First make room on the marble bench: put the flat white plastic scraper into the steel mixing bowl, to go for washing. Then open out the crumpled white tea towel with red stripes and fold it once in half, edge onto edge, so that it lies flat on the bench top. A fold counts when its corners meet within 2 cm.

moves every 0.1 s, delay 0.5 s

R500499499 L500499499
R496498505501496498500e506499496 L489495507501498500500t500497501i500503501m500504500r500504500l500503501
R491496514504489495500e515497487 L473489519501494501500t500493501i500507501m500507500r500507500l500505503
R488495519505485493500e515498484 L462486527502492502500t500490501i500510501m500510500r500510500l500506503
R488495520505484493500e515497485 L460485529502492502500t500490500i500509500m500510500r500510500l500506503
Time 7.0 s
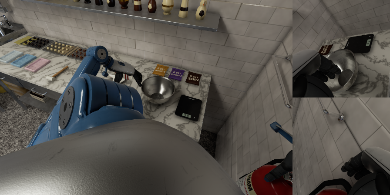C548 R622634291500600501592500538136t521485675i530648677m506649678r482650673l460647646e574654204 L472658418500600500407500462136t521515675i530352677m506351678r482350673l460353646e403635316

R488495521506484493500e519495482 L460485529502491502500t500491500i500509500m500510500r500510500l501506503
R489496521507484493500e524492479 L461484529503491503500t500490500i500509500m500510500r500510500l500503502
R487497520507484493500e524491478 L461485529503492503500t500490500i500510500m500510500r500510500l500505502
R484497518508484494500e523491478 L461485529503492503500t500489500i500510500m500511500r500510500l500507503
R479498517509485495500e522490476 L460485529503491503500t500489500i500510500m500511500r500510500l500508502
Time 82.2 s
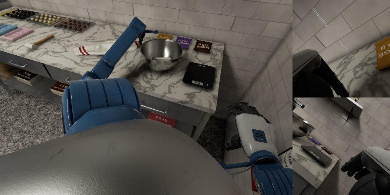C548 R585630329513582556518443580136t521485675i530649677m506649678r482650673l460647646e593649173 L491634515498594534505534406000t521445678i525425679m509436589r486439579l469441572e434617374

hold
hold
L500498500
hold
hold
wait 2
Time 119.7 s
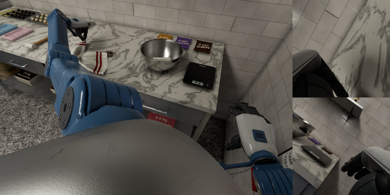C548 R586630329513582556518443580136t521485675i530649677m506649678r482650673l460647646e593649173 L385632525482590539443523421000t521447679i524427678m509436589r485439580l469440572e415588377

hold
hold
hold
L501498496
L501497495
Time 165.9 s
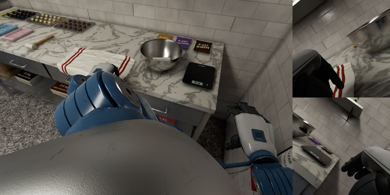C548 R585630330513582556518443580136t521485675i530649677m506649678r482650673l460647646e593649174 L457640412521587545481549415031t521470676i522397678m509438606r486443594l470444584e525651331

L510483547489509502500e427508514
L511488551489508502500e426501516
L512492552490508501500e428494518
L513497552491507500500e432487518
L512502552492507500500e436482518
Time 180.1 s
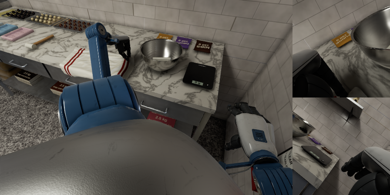C548 R585630329513582556518443580136t521485675i530649677m506649678r482650673l460647646e593649174 L471635468526596509455520413000t522448677i524428678m509436589r486439579l469441572e454646352

L504497507516495494500
L503498507515494494500
L503498507514495494500
L503498505511496495500
L502499503507497497500
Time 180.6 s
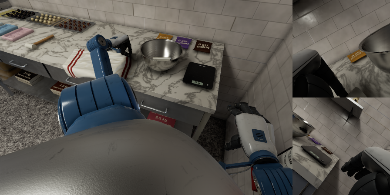C548 R585630329513582556518443580136t521485675i530649677m506649678r482650673l460647646e593649174 L474633475535586537467548419000t521448677i524427678m509436589r486439579l469441572e465654343

Lt501488497i502513496
Lt501489497i502512496
Lt500493498i501508498m500501501
Lm500501503r500501502l501501502
Lm500501503
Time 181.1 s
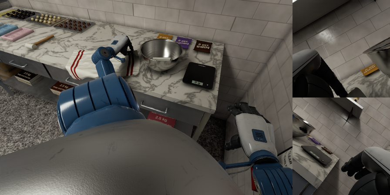C548 R585630329513582556518443580136t521485675i530649677m506649678r482650673l460647646e593649174 L476631480538571559479569430000t521447677i524427678m509436589r486439579l469441572e476659335

Li501507498m500500503r500501502l501501502
Lm500500502r500500502
Ll500500501
hold
hold
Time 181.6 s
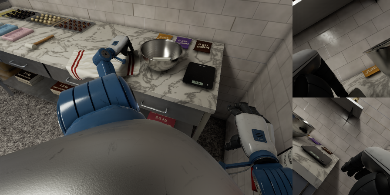C548 R585630329513582556518443580136t521485675i530649677m506649678r482650673l460647646e593649174 L476631480538570560480570431000t521449678i524428678m509437591r486440581l469441573e478659334

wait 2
L499504497e504500498
L498510495e504502494
L496511491e501504491
L493508488e499505490
L492505485e498504489
L492503484e498504489
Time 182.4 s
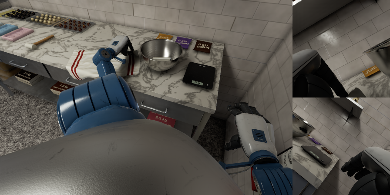C548 R585630329513582556518443580136t521485675i530649677m506649678r482650673l460647646e593649174 L476631480538570560480570431000t521448678i524427678m509437593r486440583l469442575e478659334

L492501484
L491501484t501491497i502508497
L492499487i501508498
L495499489500501500500
L497499494t500492498
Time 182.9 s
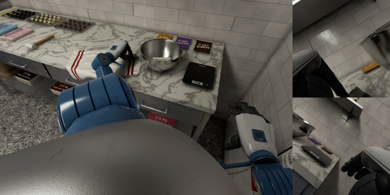C548 R585630329513582556518443580136t521485675i530649677m506649678r482650673l460647646e593649174 L474636476538570560480570431000t521448678i524427678m509437593r486440583l469442575e478661329

hold
hold
hold
hold
hold
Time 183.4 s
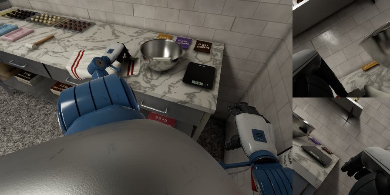C548 R585630329513582556518443580136t521485675i530649677m506649678r482650673l460647646e593649174 L470637469538570560479570432000t521448677i524427678m509437593r486440583l469442575e477663323

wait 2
L500497500
L504491508
L508485516
L510485522501500500500t501491498
L512489525502499499500e509492522
L513494527502499499500t501490497i502510497m500500499r499500499e512491521
L514496528503499499500t501489497i502512496m500500498r499500498l501499499e511491520
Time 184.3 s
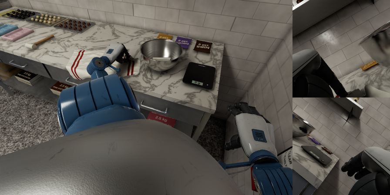C548 R585630329513582556518443580136t521485675i530649677m506649678r482650673l460647646e593649174 L470637469538570560479570432000t521448677i524427678m509437593r486440583l469442575e476663323

L513497527i502513496m500500497r500499497l500499498e509492518
L512498524503499499500t501487496i502513495e509493516
L509498517t501485495i502514495m500499498r500499498l500500499e507494512
L505498510i502513495e505496507
L502498504t501483495l501500499e503498504
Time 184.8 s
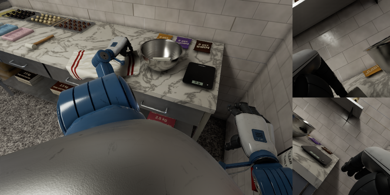C548 R585630329513582556518443580136t521485675i530649677m506649678r482650673l460647646e593649174 L476632481539569561480571432000t521447677i524426678m509437593r486440583l469442575e479659334

Lt501486496i502509497
Lt500489497i501506498m500500501l501500500
Lm500501502r500501502l501500502
Lm500501503l501501502
Lm500501503r500501502l501501502
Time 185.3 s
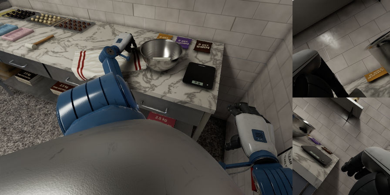C548 R585630329513582556518443580136t521485675i530649677m506649678r482650673l460647646e593649174 L481631493540567563481573434000t521450678i524429677m509436589r486439580l469441573e481656342

hold
Lr500500501
Ll500500501
hold
hold
hold
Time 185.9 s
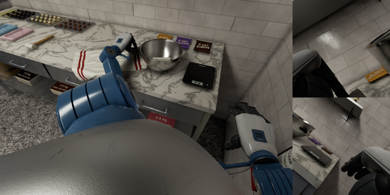C548 R585630329513582556518443580136t521485675i530649677m506649678r482650673l460647646e593649174 L482631493539566563482573435000t521450678i524429678m509437592r486440582l469442574e482656342

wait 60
L496501495494500503500
L492505492488500505500
L491505491485500506500
L491505492484500507500t501487497i501508498m500500499r500500499l501500499
L492504494484500507500t501486496i501509497m500499498r500499498l501499498
L493503494485500506500t502486496i502511496m500499497r499499497e487488518
L493503494486501506500t502486496i502513495l500499498e488488518
L494502495487501506500t502484496i503514495m500500498
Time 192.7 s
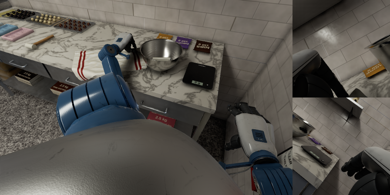C548 R585630329513582556518443580136t521485675i530649677m506649678r482650673l460647646e593649174 L480633492537573558479567429000t521450678i524430678m509437593r486440583l469442576e479655343

L496501497490500504500r500499499
L497500497493500503500r500499499
Lt501488496i501514495
Lt501487496i501515495
Lt501488496i501514495
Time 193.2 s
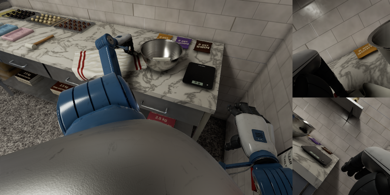C548 R585630329513582556518443580136t521485675i530649677m506649678r482650673l460647646e593649174 L476638487528590534473542413000t521448677i524428678m509436590r485439581l469441573e472650350

Lt502486496i503514495
Lt502484495i502514495
hold
hold
hold
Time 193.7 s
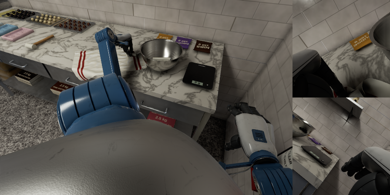C548 R585630329513582556518443580136t521485675i530649677m506649678r482650673l460647646e593649174 L474639486523594524471531409000t520447678i524427678m509436589r486439580l469441572e469647354

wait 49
L504498506501498499500
L508496512502496499500
L511495516502494500500
L511495517501494500500
L510496516501494500500
L508498514500495500500
L506499510500496501500
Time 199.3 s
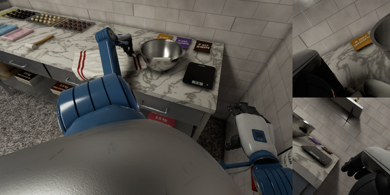C548 R585630329513582556518443580136t521485675i530649677m506649678r482650673l460647646e593649174 L475638487523594525472531409000t521449678i524429678m509436589r486439580l469441572e469647355

L504498507
L502497503501499500500
L500497500t502487496i502510497
Lt501490497i501507498m500500501
Lm500500502r500501502l501501502
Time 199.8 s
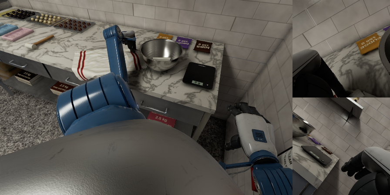C548 R585630329513582556518443580136t521485675i530649677m506649678r482650673l460647646e593649174 L480638496521594527481530407000t521449678i524429678m509436589r486439580l469441572e474644359

Lm500501503
Lm500501503r500501502l501501502
Lt501491498i501505499m500501503r500501502l501501502
Lt501498498i500496500m500501506r500501503l501502503
Lt501505499i498487500m500501510r500502509l501502507
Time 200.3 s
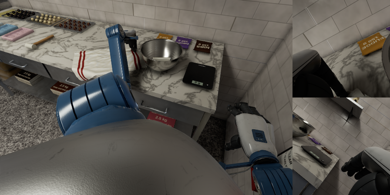C548 R585630329513582556518443580136t521485675i530649677m506649678r482650673l460647646e593649174 L481637498520594527483531406000t521449678i524428678m509436589r486439580l469441572e475644360

Lt501509500i498483501m500500509l500501507
Li498487500m500500506r500501507l500500505
Li499495500r500500503
Lt500501500m500500501r500500502l501500502
hold
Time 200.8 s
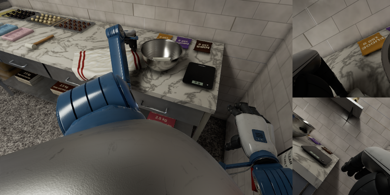C548 R585630329513582556518443580136t521485675i530649677m506649678r482650673l460647646e593649174 L481637498520594527483531406000t521448677i524426678m509438595r486441584l469443576e475644360

hold
hold
hold
hold
L499491498
L499478498
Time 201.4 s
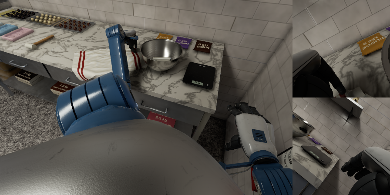C548 R585630329513582556518443580136t521485675i530649677m506649678r482650673l460647646e593649174 L481637498520594527483531406010t522456677i522411678m509438605r486443594l470444585e475644360

L493471498
L484473497
L472480496
L460486496
L452490495e482492507
L448491494
L449492494
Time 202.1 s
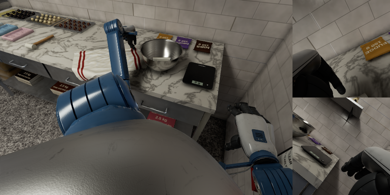C548 R585630329513582556518443580136t521485675i530649677m506649678r482650673l460647646e593649174 L479629498520594528483531406010t522456677i522411678m509438605r486443594l470444585e474642363

L448493494
L448495494499499502500
L449496495499499504500
L449498495498500505500
L449501495498500506500
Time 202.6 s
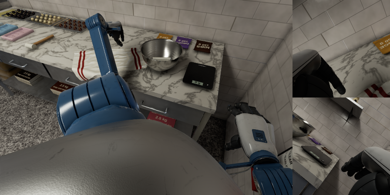C548 R585630329513582556518443580136t521485675i530649677m506649678r482650673l460647646e593649174 L456623496520594528483531407010t522456677i522411678m509438605r486443594l470444585e465637366

L449502495498500507500
L449502495498499508500
L449502496498499508500
L450502496498500508500
L451502495498500508500
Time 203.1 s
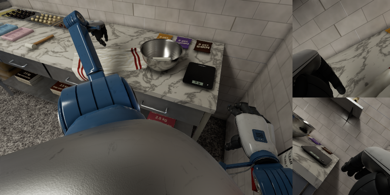C548 R585630329513582556518443580136t521485675i530649677m506649678r482650673l460647646e593649174 L428622494516595525481528406010t522456677i522411678m509438605r486443594l470444585e451632368

L453502495498499507500
L461502496498499506500e486486503
L473500497499499505500
L485500498
L494499498
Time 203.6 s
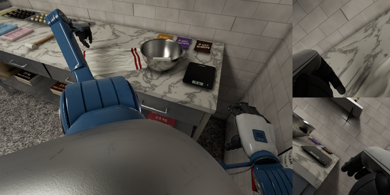C548 R586630329513582556518443580136t521485675i530649677m506649678r482650673l460647646e593649173 L400625492504598521478522405010t522456677i522411678m509438605r486443594l470444585e437624369

hold
L500499499500500501500
L500499499
L498502498498497500500
L495509498495490498500
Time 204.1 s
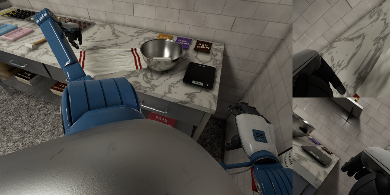C548 R586630329513582556518443580136t521485675i530649677m506649678r482650673l460647646e593649173 L384626491497598519477518404010t522456677i522411678m509438605r486443594l470444585e430618370

L494514498493486497500
L493515498493484497500
L493514498493485497500i501500500m499500500
L494514498494487497500
L495513498495489499500
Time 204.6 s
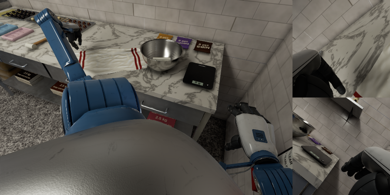C548 R586630329513582556518443580136t521485675i530649677m506649678r482650673l460647646e593649174 L384628491496599516481515403010t522456677i522411678m509438605r486443594l470444585e429618369

L496512498497493500500
L497509498499497500500
L498506498
L499502498i499499500m501500500
hold
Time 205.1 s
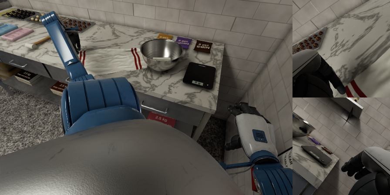C548 R586630329513582556518443580136t521485675i530649677m506649678r482650673l460647646e593649173 L381637490500600502508502400010t522456677i523411678m508438606r486443594l470444585e431617371

hold
L502501510499503500500i499499500
L504501522499506500500
L505502527500507500500
L505501527501508500500i499497500
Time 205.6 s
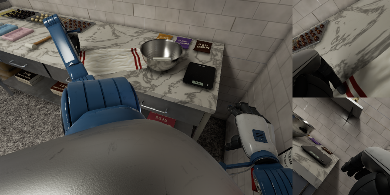C548 R586630329513582556518443580136t521485675i530649677m506649678r482650673l460647646e593649174 L380640490500600501512501401010t522456677i522411678m509438606r486443594l470444585e431618371

L505501527502508500500
L505501527502507500500t500499499i499496501
L505501525502507501500i499496501
L504501524502506501500
L503501519502505500500t500501500i498494501
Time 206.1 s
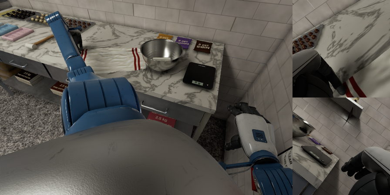C548 R586630329513582556518443580136t521485675i530649677m506649678r482650673l460647646e593649174 L381640499500600499504499400010t521457677i522414677m509438606r486443594l470444585e430610376

L501501512502503500500t500497499i500499500m499500499r500500499l500500499
L501501507502502501500t501493498i501504499m500500496r500500496l500500497
L502501503t501490498i501507499m500501495l501499496e497467507
Lm500500495r500500496l501499496e498480504
Re501501504 L500500498501500500500m500500495r500500496l501499496
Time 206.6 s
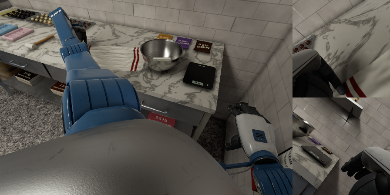C548 R586630329513582556518443580136t521485675i530649677m506649678r482650673l460647646e593649174 L384640513500600499490499400009t521456676i522413677m509438606r486443594l470444585e428587386

Lt499500500m500500496r500500496l501499497e502501500
L501499496t499502501i499497501m500500496r500499496l501499497
Lt499503502i499496502m500500496r500499496l500499497
Lt500504502i499495502m500499497
Lm499500500r499499500l500500501
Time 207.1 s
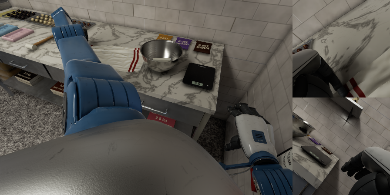C548 R586631329513582556518443580136t521485675i530649677m506649678r482650673l460647646e593650173 L385642517500600500487500401000t523447674i523421676m509438600r486443589l470443580e426569390

Lt500502501i500497501m500500503r499500503l500501503
L500499495t500502501m500500503e501505499
L501492494t500508501i499491501m500500503r500500503l501501503e502521497
L504485494t499518501i498482501m500502505r501502504l501502504e503528496
L506481494t499521500i498479500m500502506r501502505l501501506e502520496
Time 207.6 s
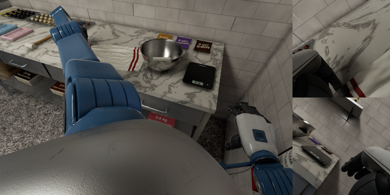C548 R586630329513582556518443580136t521485675i530649677m506649678r482650673l460647646e593649174 L385640517500600500487500401000t522448675i523420677m509437594r486442583l470442575e426567390

L508481490t500516500i499485500m500501505r500501504l501501504
L512483485m500500503l500500502
L516486483m500499502r499499502
L519487481
L524488476
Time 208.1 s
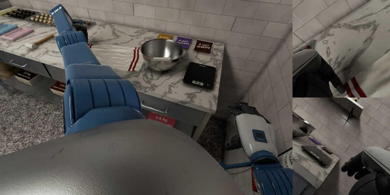C548 R586630329513582556518443580136t521485675i530649677m506649678r482650673l460647646e594649173 L385637516499600500487500401019t521462677i522405678m509439600r486443590l470444581e427576389

L529489471
L534489468
L537488466
L538490465497499497500
L537493465497498495500
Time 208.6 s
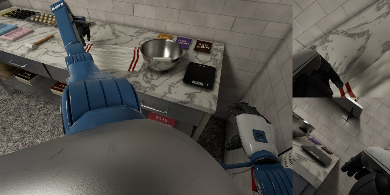C548 R586630329513582556518443580136t521485675i530649677m506649678r482650673l460647646e593649173 L394629508499600501488501401036t521474677i521394678m509439605r486443594l470445584e429596383

L537497464496497493500
L537500464496497493500
L538501464496496492500
L538501463496496492500
L538500463496496492500
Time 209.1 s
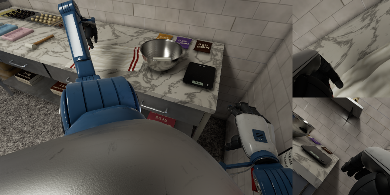C548 R586630329513582556518443580136t521485675i530649677m506649678r482650673l460647646e593649174 L413624491500600502489502401036t521474677i521394678m509439605r485443594l470445584e436618373

L537500463496496493500
L537501463496496493500
L537501464496496493500
L535501465496496493500
L532500468496497493500
